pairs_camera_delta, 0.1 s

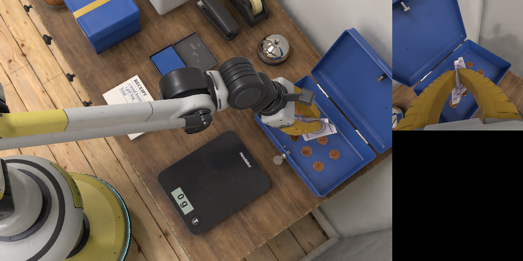R 259 -19 963, 69 25 68, -5 95 -30, 2. Camera 1022, 2 -30 -95

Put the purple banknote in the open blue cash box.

position x=+9 y=+7 z=+15 grip=+3
